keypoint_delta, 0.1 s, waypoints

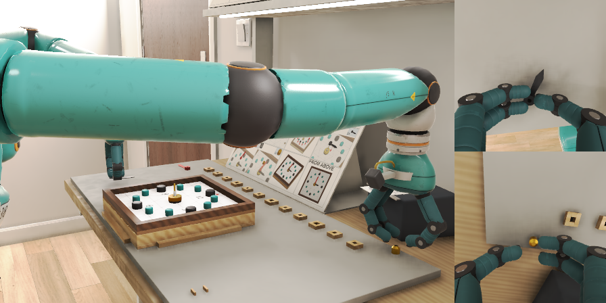R 265 307 701, 0 100 1, -61 -1 79, 20, tips 0 -19 129, 12 18 131, -12 18 130. L -259 309 1078, -1 100 -1, 28 -1 -96, 5, tips 0 13 128, 12 -8 130, -12 -10 130. Base. Camera 337, 0 22 97, 100 1 0

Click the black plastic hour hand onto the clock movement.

R500499500497500503503500497t500500500i500500499m500500500 L504480494499500507502500498t500498500i500501499m500502499 B500500500
